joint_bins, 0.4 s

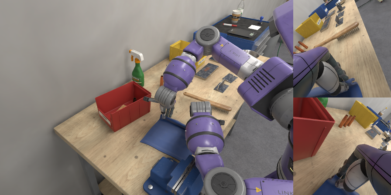R joints -31 126 30 112 -94 90 -17, 400 -392 34, 1 0 -100, -40 -91 -1, 2, tips 15 30 125, 21 47 125, 4 48 125, -13 47 122. L joints 99 -13 -90 89 83 -57 -14, 261 -284 35, 0 0 -100, 41 91 0, 3, tips 14 -30 124, 21 -47 124, 5 -48 125, -12 -47 122. Torso joints 439. Camera 563 301 698, -8 -78 -62, -99 10 0

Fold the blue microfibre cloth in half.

129 155 147 112 157 139 127 0 128 129 127 128 128 128 128 127 128 128 128 128 145 155 140 147 152 120 119 0 128 127 128 128 128 128 128 128 128 128 128 128 128
